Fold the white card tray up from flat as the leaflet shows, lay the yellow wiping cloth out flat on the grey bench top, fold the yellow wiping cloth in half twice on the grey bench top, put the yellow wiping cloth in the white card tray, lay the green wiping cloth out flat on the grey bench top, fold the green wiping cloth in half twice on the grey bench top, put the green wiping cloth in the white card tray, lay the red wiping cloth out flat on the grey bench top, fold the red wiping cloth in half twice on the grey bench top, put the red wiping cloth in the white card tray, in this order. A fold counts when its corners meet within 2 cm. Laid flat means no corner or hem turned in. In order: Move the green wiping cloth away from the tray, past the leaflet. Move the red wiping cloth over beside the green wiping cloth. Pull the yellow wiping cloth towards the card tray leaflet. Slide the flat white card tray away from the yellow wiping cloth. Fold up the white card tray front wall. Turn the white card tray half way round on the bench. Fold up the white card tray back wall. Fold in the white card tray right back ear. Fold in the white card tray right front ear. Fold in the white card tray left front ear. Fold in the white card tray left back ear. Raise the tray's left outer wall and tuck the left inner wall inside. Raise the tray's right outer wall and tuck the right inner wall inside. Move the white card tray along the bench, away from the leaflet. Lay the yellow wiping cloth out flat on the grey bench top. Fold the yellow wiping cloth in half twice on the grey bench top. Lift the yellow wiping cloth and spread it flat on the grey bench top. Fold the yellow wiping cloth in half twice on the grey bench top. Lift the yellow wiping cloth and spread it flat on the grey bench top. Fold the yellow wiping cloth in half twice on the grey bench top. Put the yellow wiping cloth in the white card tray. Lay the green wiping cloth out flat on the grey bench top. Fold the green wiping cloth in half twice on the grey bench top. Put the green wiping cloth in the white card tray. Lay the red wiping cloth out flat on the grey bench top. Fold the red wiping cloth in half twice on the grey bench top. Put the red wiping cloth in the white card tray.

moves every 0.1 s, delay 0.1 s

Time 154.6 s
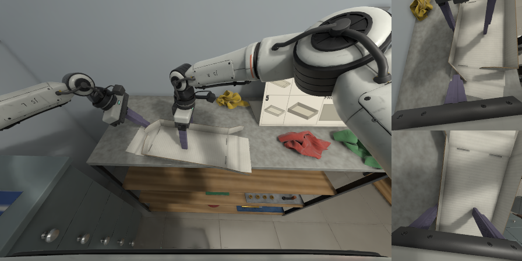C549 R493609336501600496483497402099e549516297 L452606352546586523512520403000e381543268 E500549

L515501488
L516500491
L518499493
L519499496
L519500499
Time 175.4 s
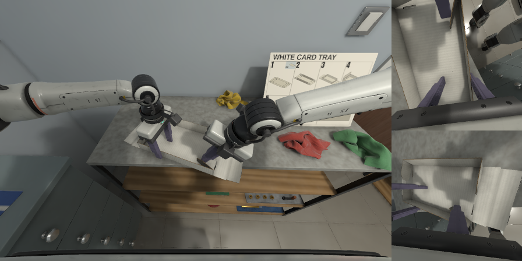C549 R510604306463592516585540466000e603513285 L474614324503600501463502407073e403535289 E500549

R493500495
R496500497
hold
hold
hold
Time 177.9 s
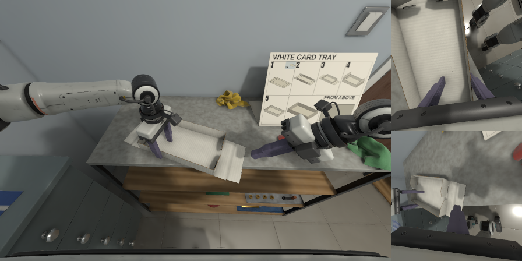C549 R551593304448583521577556469000e638529239 L474614324503600501463502407073e403535289 E500549

hold
hold
R499510488502500504500
R497519476504500509500
R496522473504500511500
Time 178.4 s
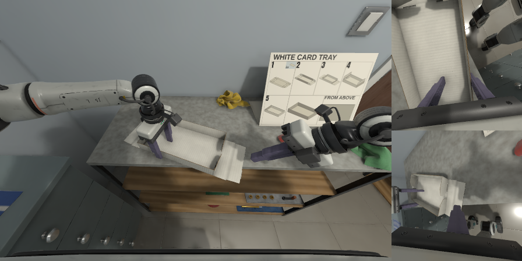C549 R551597301445581523575559470000e639530236 L474614324503600501463502407073e403535289 E500549

R496521478504500511500
R496521485504500511500
R497520491504500510500e500501489
R498521497502500506500
R497523501
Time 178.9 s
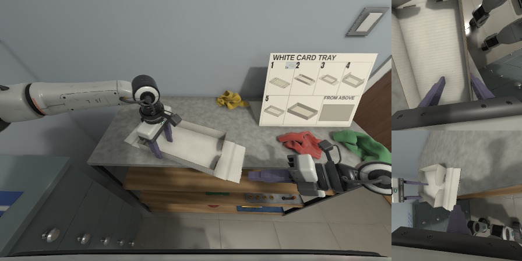C549 R549609292431566528562575475000e640538221 L474615324503600501463502407073e403536289 E500549

R495523503e500501520
R495522503
R494517504
R492512504
R487506505
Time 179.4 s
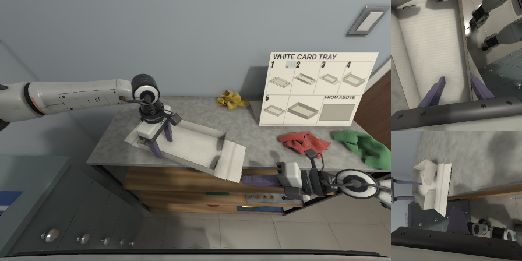C549 R547618293430566528561575475000e639536232 L474614324503600501463502407073e403535289 E500549

R484502507
R482500508
R482499507
R486494506
R490490504
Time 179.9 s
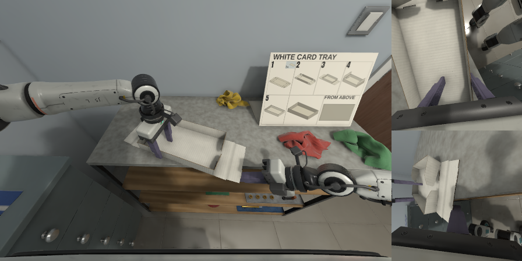C549 R538619296431566528562575475000e636534246 L474614324503600501463502407073e403535289 E500549

R491484504
R492481505
R493483505
R493486505
R493487505
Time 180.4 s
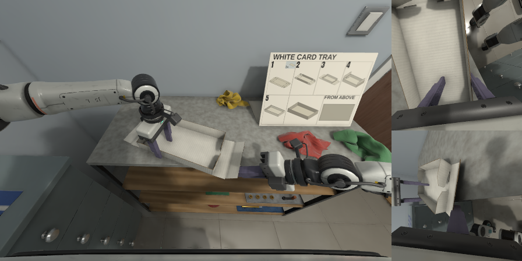C549 R534611297431566528561575475000e636532246 L474614325502600501463502407073e403535289 E500549

R492488505
R492492507
R493495510
R494496513
R494497515
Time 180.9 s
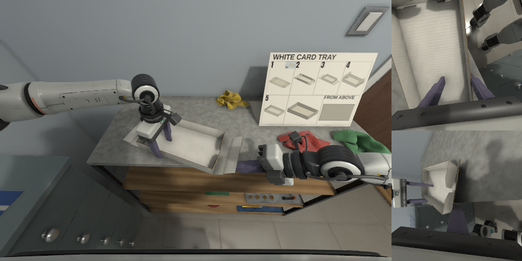C549 R531606299431566528561575475000e636531248 L473614325502600502464502407073e403535289 E500549

R495499517
R496500518
R497501518
R497502519
R498502519
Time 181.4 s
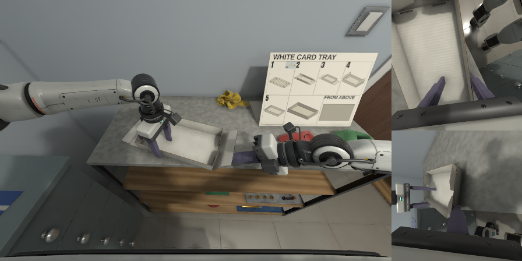C549 R529603306430566528561575476000e633529253 L473614325502600502464502407073e403535289 E500549

R498502517
R498502517
R497502514
R500502511
R501502507
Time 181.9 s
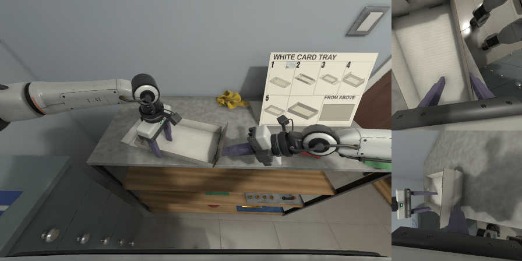C549 R527603313430566528561575475000e631529259 L474614325502600501464502407074e403535289 E500549

hold
hold
L501507496497501501500
L501507497495501501500
L500507497494501501500
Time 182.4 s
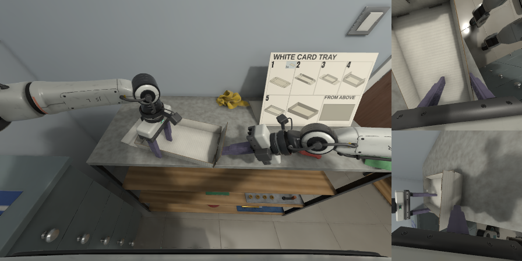C549 R528603314431566528561575475000e630528260 L474614325502600501464501407073e403535289 E500549

L500507496494501502500
R497500501500498500500
R493500502500496500500
R491500501500494500500
R492500500500494501514
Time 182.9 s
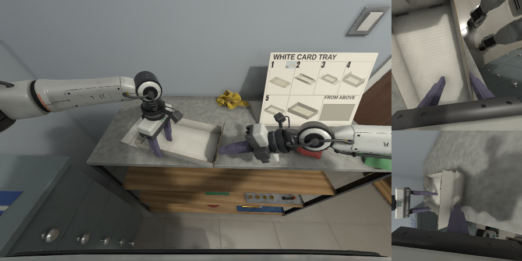C549 R526603314430566525563575478000e630529261 L474614325501600497464498407073e405535290 E500549

R495499500500497502509
R498498499500499502518 L500508497
R499496499501500502500
R499495500501500503513
R501496500
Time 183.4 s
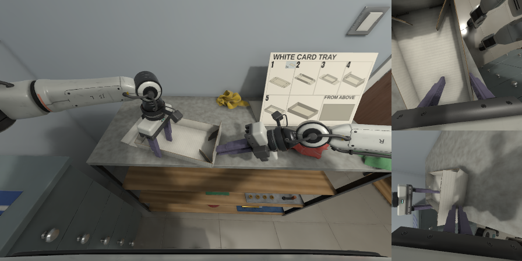C549 R525602314427564523562576481007e630531261 L474613325501600497463498407073e405535290 E500549

R500494501501500501514
R500495501
R501496501500500500507
R501497501
hold
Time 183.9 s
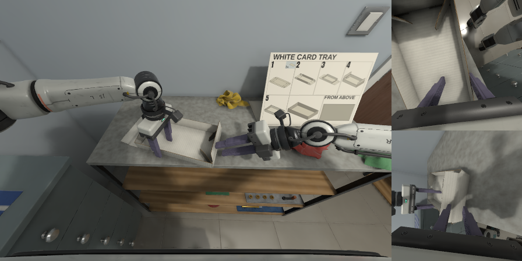C549 R526600314427564523561577481036e631531259 L474614325501600497463498407073e405535290 E500549

R498500501
R495500502
R493500503
R491500503
R491501503498500496500
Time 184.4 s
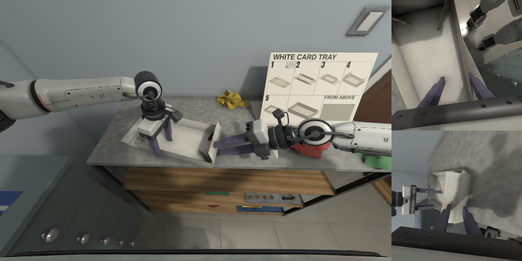C549 R524600314426564523561577481036e630531260 L474613325501600497463498407073e405535290 E500549

R493501503497500491500
R493502503497499489500
R493502504497500490500e484485519
R495502503498500493500
R498501502499500497500
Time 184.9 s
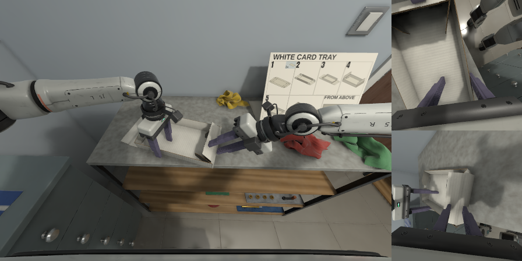C549 R520599315437575520572566478036e623523270 L474614325501600497463498407074e405535290 E500549

hold
hold
hold
R498503502498500494500
R497503502496500487500
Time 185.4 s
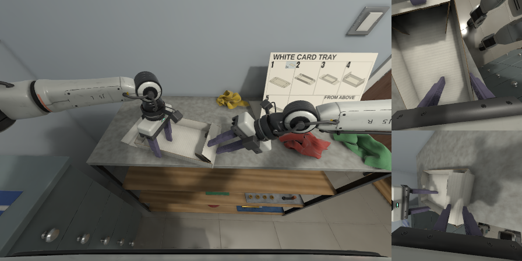C549 R520599315439576519573564478036e622522271 L473614325501600497463498407074e405535290 E500549

R498503502495500484500
R500503502495500484500
R502503501496500487500
R504503500497500489500
R506502499497500490500
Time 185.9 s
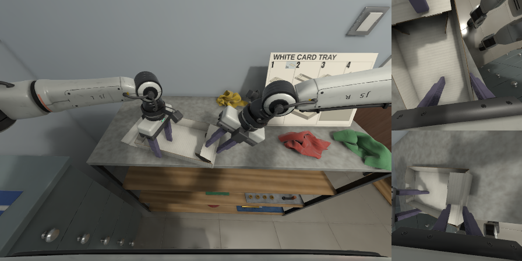C549 R519599316460591513587542474037e610512280 L474614325501600497464498407074e405535290 E500549

R507502499497500491500
R507502499498500494500
R507501499498501496500
R508501498498501497500
R508501499499500497500
